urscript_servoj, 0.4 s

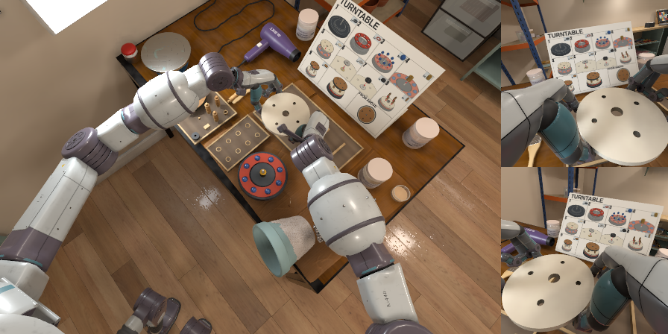R joints 129 40 -100 92 54 -48 91, 942 -98 853, 17 40 -90, 97 -25 7, 46, tips 19 14 153, 21 106 154, 9 54 91. L joints 103 27 -55 72 68 -59 28, 979 37 854, -4 -42 -91, -97 25 -7, 38, tips 20 -17 153, 21 -98 155, 8 -54 90. Torso joints 281. Base. Camera 481 -184 1695, 29 18 -94, 51 -86 -1
servoj([2.2450, 0.7015, -1.7420, 1.6006, 0.9430, -0.8396, 1.5822]) # right
rq_move(157) # right
set_thumb([0.019, 0.014, 0.153]) # right
set_index([0.021, 0.106, 0.154]) # right
set_middle([0.009, 0.054, 0.091]) # right
servoj([1.8034, 0.4666, -0.9529, 1.2623, 1.1795, -1.0282, 0.4856]) # left
rq_move(173) # left
set_thumb([0.020, -0.017, 0.153]) # left
set_index([0.021, -0.098, 0.155]) # left
set_middle([0.008, -0.054, 0.090]) # left
set_torso([0.281])
set_base([0.000, 0.000, 0.0000])

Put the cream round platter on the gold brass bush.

servoj([2.2665, 0.7776, -1.7551, 1.7222, 0.9542, -0.8295, 1.5585]) # right
rq_move(163) # right
set_thumb([0.022, 0.017, 0.153]) # right
set_index([0.022, 0.105, 0.154]) # right
servoj([1.7554, 0.5458, -0.9602, 1.4920, 1.0686, -1.0637, 0.7160]) # left
rq_move(178) # left
set_thumb([0.022, -0.018, 0.153]) # left
set_index([0.021, -0.096, 0.154]) # left
set_middle([0.008, -0.054, 0.091]) # left
set_torso([0.278])
set_base([0.000, 0.000, 0.0001])
